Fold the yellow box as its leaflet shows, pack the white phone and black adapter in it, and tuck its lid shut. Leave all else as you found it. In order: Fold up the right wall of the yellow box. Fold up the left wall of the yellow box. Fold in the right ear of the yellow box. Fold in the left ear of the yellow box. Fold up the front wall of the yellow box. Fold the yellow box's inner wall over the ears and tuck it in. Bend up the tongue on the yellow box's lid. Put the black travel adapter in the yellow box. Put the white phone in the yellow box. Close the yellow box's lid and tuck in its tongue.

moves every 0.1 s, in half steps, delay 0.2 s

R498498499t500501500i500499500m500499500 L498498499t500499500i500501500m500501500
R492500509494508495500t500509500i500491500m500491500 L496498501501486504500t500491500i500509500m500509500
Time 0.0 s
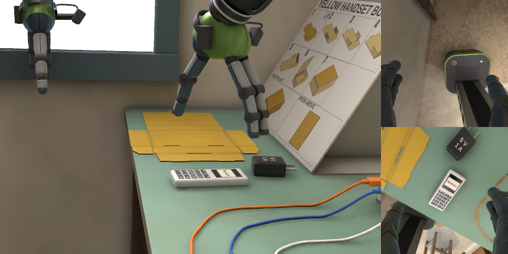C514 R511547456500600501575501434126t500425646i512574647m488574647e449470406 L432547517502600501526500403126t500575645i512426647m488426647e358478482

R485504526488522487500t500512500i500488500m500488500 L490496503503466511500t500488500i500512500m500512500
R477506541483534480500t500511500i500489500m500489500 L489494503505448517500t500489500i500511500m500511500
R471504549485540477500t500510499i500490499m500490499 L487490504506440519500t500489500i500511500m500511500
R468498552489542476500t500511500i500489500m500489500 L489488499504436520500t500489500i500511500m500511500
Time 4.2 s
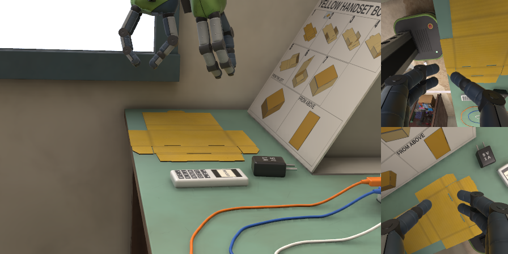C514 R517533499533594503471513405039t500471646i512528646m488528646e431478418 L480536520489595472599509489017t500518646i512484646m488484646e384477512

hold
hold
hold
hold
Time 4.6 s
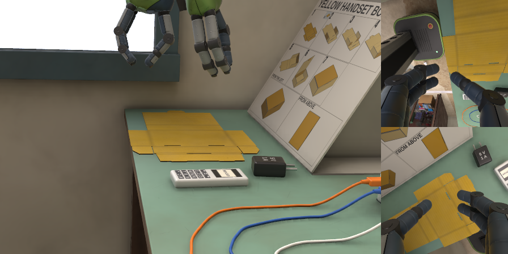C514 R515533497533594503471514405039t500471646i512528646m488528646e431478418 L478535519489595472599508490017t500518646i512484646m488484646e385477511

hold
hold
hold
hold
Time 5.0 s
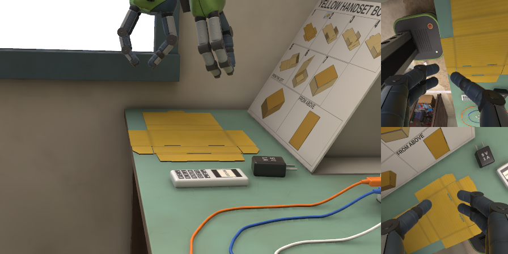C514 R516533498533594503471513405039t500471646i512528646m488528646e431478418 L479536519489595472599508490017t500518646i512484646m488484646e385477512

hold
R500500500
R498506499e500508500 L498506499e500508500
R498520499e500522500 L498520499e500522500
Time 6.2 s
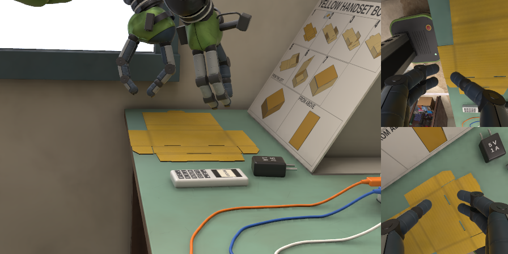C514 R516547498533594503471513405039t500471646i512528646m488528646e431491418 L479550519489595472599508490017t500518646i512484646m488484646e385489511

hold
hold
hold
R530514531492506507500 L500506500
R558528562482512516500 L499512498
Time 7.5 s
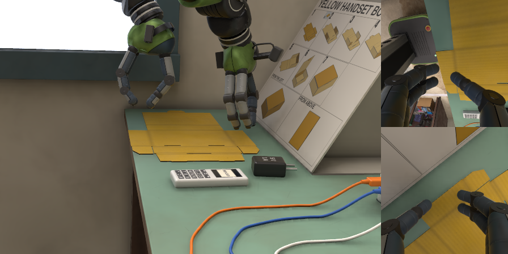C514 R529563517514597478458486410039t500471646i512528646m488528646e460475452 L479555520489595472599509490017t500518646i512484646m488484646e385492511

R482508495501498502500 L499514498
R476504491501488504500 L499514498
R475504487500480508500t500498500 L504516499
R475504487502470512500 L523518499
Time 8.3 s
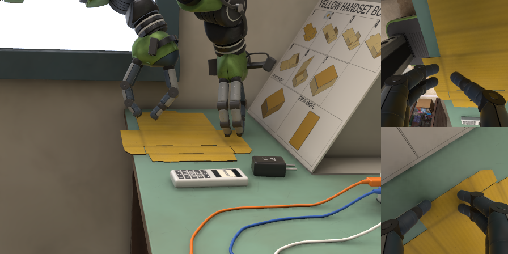C514 R524566516511597479472482406040t500471645i512528646m488528646e461474452 L482561520489595472599508490017t500518646i512484646m488484646e389493513

R520502448496462516500 L542518502
R526504427496462514500 L525524501
R520506423496466514500 L510528499
R510506443499478509500 L501522498
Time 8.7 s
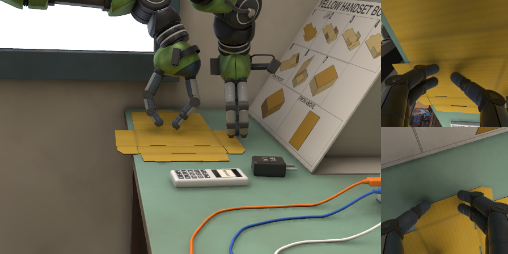C514 R525566513507598480497481402041t500470646i512528646m488528646e464474450 L492565520488595472599509489017t500518646i512484646m488484646e399494516

R503506470t500501500
R501506489499496502500 Lt500504501
hold
Lt500505502i500502502
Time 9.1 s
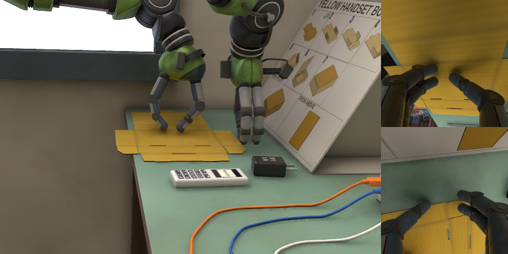C514 R527566503505598481512481403041t500470646i512528646m488528646e466475445 L494567520489595472599508489016t500515644i512481645m488484646e401494517

Lt500500501i500501501m500502500
R498506494 Lt500495498i500504499m500506498
R496506493t500501500 Lt500490496i500508498m500509497
R489504493
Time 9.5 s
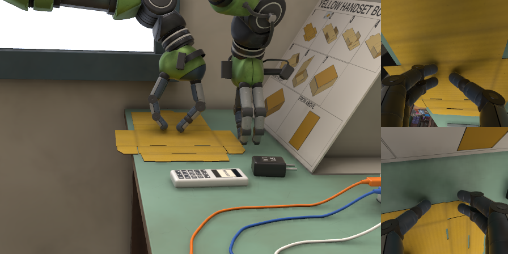C514 R528566503504598481513480403040t500470645i512528646m488528646e467475446 L494567520489595472599508489016t500515644i512481645m488484646e402494517

R485504492 Lt500494498i500507500
R488500493497498503500t500501501 Lt500510505i500501504m500492503
R491496497495498512500 Lt500512505
R493492498496498520500 Li500501505
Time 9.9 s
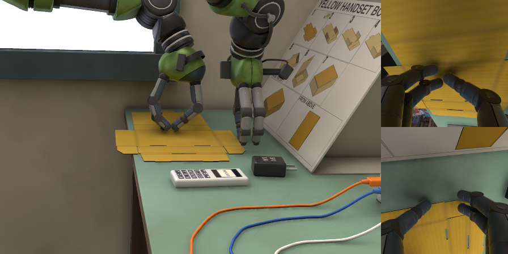C514 R527566502505598481513480403040t500471645i512528646m488528646e465476445 L494567520488595472599509489002t500506641i512482643m488492644e401494517

R496488499496498526500t500501500 Lt500509503i500502504
R493484498497498524500 Lt500509503i500503504m500499500
R487480498 Lt500508502
R480478496499498504500t500500499 Lt500508502i500504503
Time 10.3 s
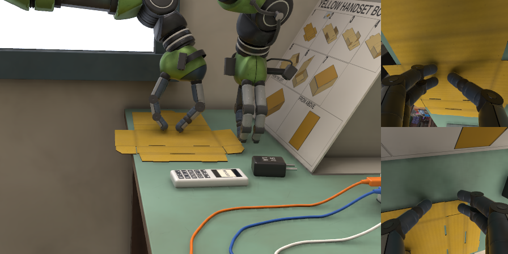C514 R527565502497598479514479403039t500471646i512528646m488528646e470471447 L494567520488595472599509489015t500514644i512481646m488483647e402494517

R471478494501498496500
R462480493502498487500 Lt500506502i500504502
R453484489507498481500t500499500
R447492489509498476500
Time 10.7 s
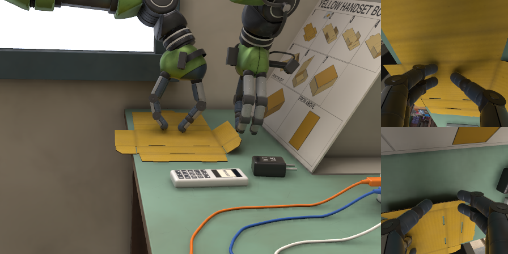C514 R526560502493597479515480403039t500472645i512528646m488528646e469473446 L494566520488595472599509489019t500518645i512482647m488483647e402494517

R444500488513498475500t500498500 Li500503501
R446514487514498477500
R452524485515498481500t500497501 Lt500504501i500503501
R465526490513498488500
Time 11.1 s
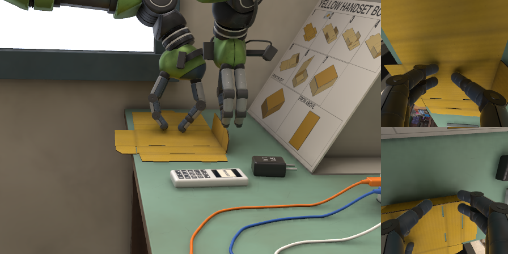C514 R518558501507599484513484402038t500472645i512528646m488528646e453485436 L494566521488595472599509489019t500519646i512483647m488483647e402494517

R477522492509498495500
R487514498 Li500503500
R489506497502498501500 Lt500503501
R486496496509498503500
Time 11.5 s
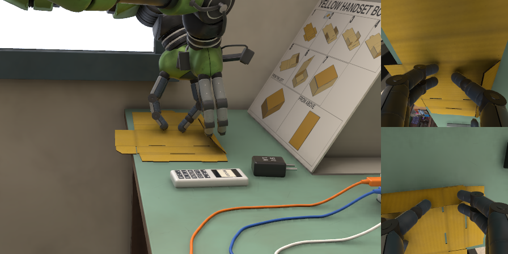C514 R511561499516598493513491401040t500470645i512528646m488528646e443490428 L494566521488595473599509489019t500519646i512483647m488483647e402494517

R475486493516498505500
R442478495523500508500
R411478498528504508500 Li500505500
R390484502532508509500t500501500 Lt500504502
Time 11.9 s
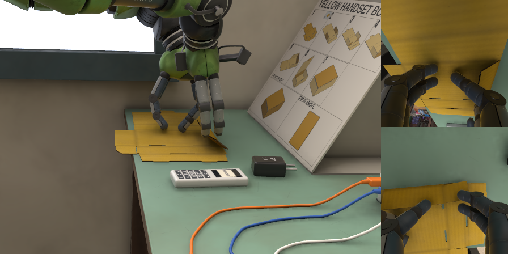C514 R509561499514599498513496401041t500470646i512528646m488528646e441491425 L494566520488595472599509489019t500518645i512482647m488483647e402494517

R383492506533508511500
R382498511533508511500 Li500506500
R383504513533508511500
R384512510533510511500
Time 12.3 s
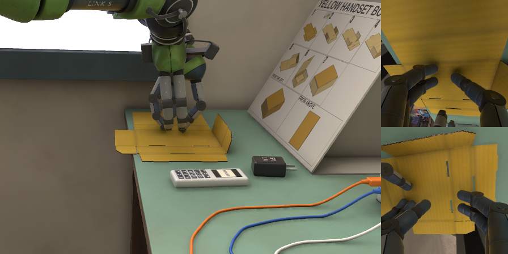C514 R492557499510598515509515402041t500470646i512528646m488528646e427494414 L494566520489595472599508489019t500518645i512482647m488483647e402494517

R389520507533508513500
R408530501533508513500
R436534496531508512500 Li500506500
R467526495521506506500 Li500507500
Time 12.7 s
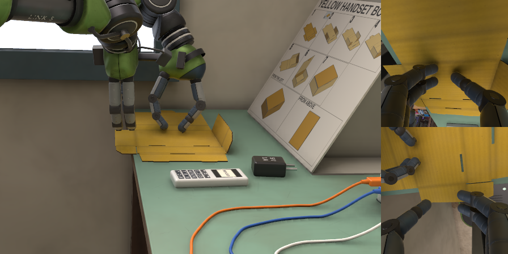C514 R471559502505594534503534406040t500471646i512528646m488528646e416494401 L494566520489595472599508490019t500518645i512482647m488483647e401494517

Lt500503502
R498504501
hold
Li500507499
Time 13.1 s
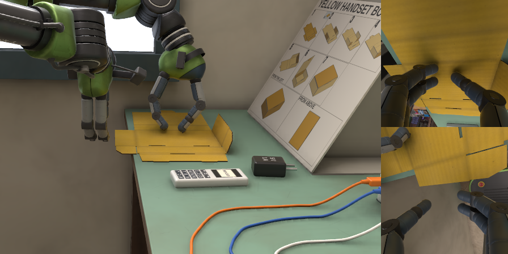C514 R462563501502588547498547412040t500471646i512528646m488528646e412493395 L494566521489596472599508490019t500519646i512482647m488483647e401494517

Lt500503501
hold
R505502503
R506502505 Li500508499
Li500508498
Lt500503501
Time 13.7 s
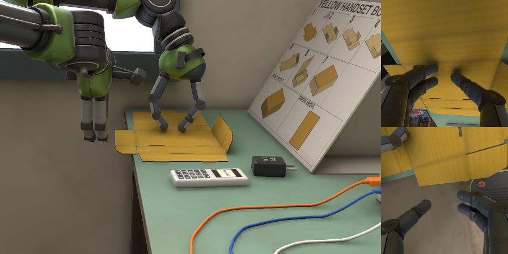C514 R462563501502588547498547412040t500471646i512528646m488528646e412493395 L494566521489596472599508490018t500518646i512482647m488483647e401494517

hold
hold
R505522503500502500500
R509538503500504500500
R518538505
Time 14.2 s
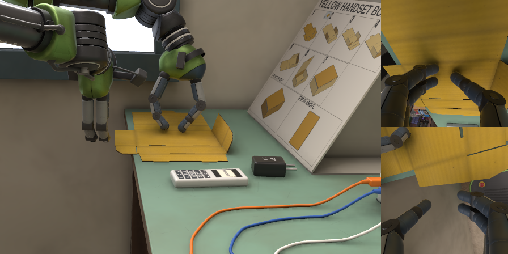C514 R462563502502588547498547412040t500471646i512528646m488528646e412493395 L494566521490595472599508489018t500518645i512483646m488483647e401494517

R527518506
R526496504
R522476504
R522460504
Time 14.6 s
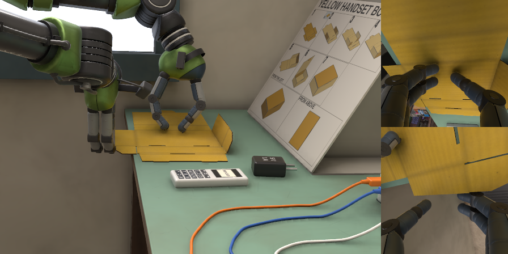C514 R465569502503588547496547412040t500471646i512528646m488528646e414493398 L494566521490595472599508489018t500518645i512483646m488483647e401494517

R528452504
R542456506500500500500 Li500506500
R550466508i500498500
R557482508 Li500505500
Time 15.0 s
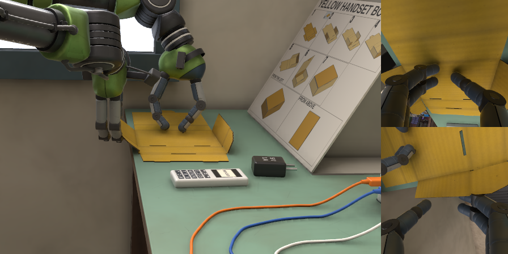C514 R469562503503588547496547412041t500471646i512529647m488528646e414493399 L494566521490596472599507489017t500518645i512484646m488483647e401494517

R557496508
R548506506i500497500
R537512505i500497500 Li500504500
R524510503
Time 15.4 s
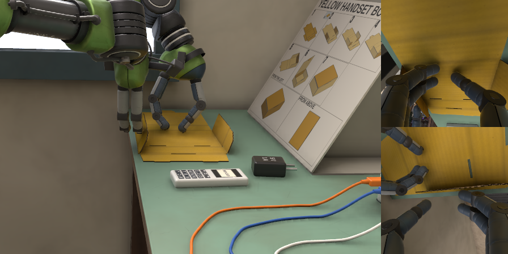C514 R478559504502588547495547412041t500471646i512529647m488528646e417494403 L494566521490596472599508489018t500518645i512484646m488483647e401494517

R516504504
R516492504
R523480499 Li500503500
R556470477505496494500i500503501
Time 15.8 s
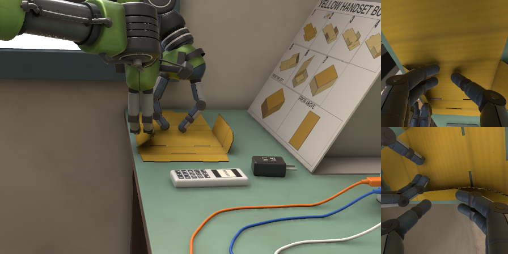C514 R481560504502588547495547412039t500471646i512525646m488528646e420494406 L494566521490596472599508489018t500519645i512484646m488483647e401494517

R590468452509490489500
R623476436514488483500i500502500 Lt500503502i500503500
R636490431513488481500
R643506435513488481500
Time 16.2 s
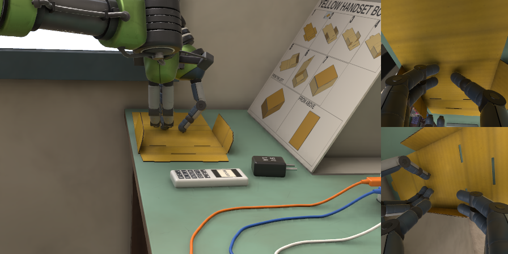C514 R492555499504586550500550413040t500471646i512527647m488528646e421494408 L494566521490595472599508489017t500518645i512484646m488483647e401494517

R643518446513486481500 Li500502500
R634532474514486483500
R614540503514488483500
R556538533511488482500
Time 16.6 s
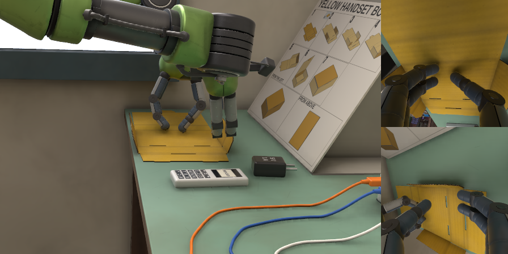C514 R518556489509581559513557419040t500471646i512528647m488528646e435493414 L495566521490596472599507489017t500517646i512483646m488483647e401494517

R498530549511488482500 Li500503501
R472518540
R479508521 Lt500506502
hold
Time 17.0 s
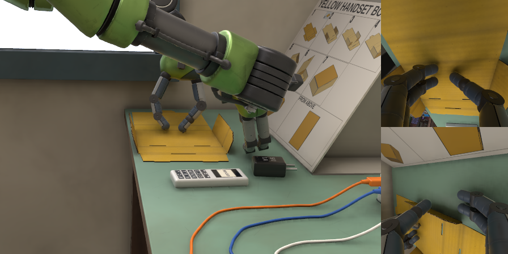C514 R527562494513574566526562425040t500471646i512528647m488528646e453488419 L495566520490595472599508489017t500516645i512482646m488483647e401494517

hold
Lt500505501
R498500499
R482498495499500504500
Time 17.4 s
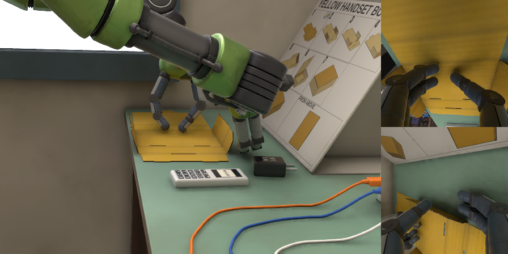C514 R525562496513574566527562426040t500471646i512528647m488528646e453489420 L494566521490595472599508489017t500518646i512483646m488483647e401494517

R465496494499498509500
R453490497498498515500 Lt500505502
R452486506498500521500
R456484526497500526500
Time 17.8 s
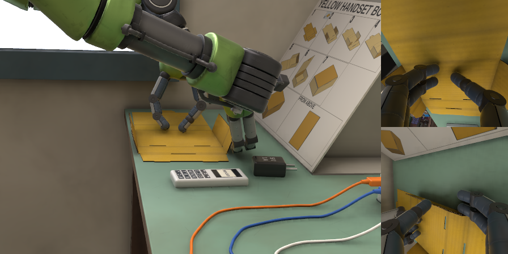C514 R521562495511575566525562426040t500471646i512528647m488528646e450490419 L494566521489595472599508489017t500518645i512484646m488483647e401494517

R460486541497500526500 Li500501501
R468492545497500524500
R474498539498500521500
R479500536498500515500
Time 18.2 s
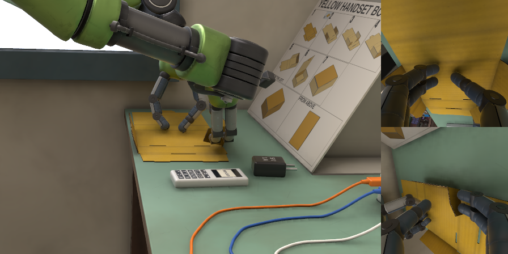C514 R513559500499576565516564425040t500471646i512528647m488528646e445491418 L494566521489596472599508489017t500518645i512484646m488483647e401494517

R483500534499500511500
R487500533
R490500530 Li500500501
R494502523
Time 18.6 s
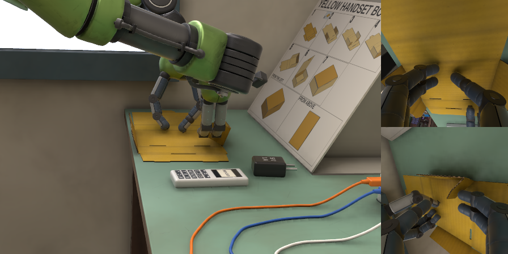C514 R509559506492577564510564424041t500471646i512529647m488528646e446491421 L494566521489596472599508489017t500518645i512484646m488483647e401494517

R494502506i500499500
R483502457 Li500500502
R466502408
R437508381
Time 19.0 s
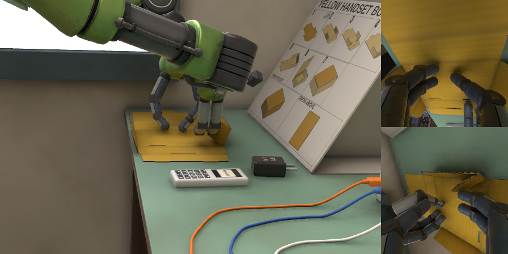C514 R507559509492577564510564424041t500471646i512528647m488528646e446490422 L494566521489595472599508489017t500518645i512483646m488483647e401494517

R411510387 Lt500506503
R387514409
R371514435
R367514461
